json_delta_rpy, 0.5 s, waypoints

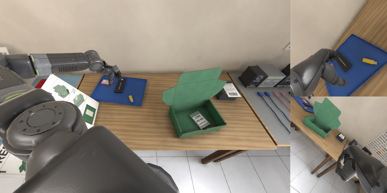R 400 -441 982, 13 16 -98, 63 75 21, 0, tips 16 41 106, 19 50 107, 7 45 63, -10 43 56, -22 41 51. L 346 533 905, -9 -2 -100, -95 -31 9, 80, tips 15 1 124, 21 -95 125, 4 -94 125, -13 -95 122, -27 -95 107. Base. Head 39 50. Camera 57 48 1415, 48 40 -78, 63 -78 -1

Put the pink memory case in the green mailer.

{"right": {"position": {"x": 0.1, "y": 0.2, "z": 0.1}, "rotation": {"roll": 0.0, "pitch": 0.1, "yaw": 0.0}, "thumb": {"thumb_x": 4.1, "thumb_y": 17.1, "thumb_z": -11.7}, "index": {"index_x": 4.0, "index_y": -16.3, "index_z": -11.7}, "middle": {"middle_x": 0.0, "middle_y": 0.0, "middle_z": -0.2}, "ring": {"ring_x": -0.1, "ring_y": 0.1, "ring_z": -0.1}, "little": {"little_x": 0.3, "little_y": 0.1, "little_z": 0.0}}, "left": {"position": {"x": 20.3, "y": 146.9, "z": -16.1}, "rotation": {"roll": 1.1, "pitch": -5.0, "yaw": 8.0}, "grip": 0.85, "thumb": {"thumb_x": 0.1, "thumb_y": 0.7, "thumb_z": 0.0}, "index": {"index_x": 0.0, "index_y": -0.2, "index_z": 0.0}, "middle": {"middle_x": 0.0, "middle_y": -0.1, "middle_z": 0.0}, "little": {"little_x": 0.1, "little_y": -0.2, "little_z": 0.0}}, "base": {"forward": 0.1, "left": -0.2, "turn_left": 0.0}}
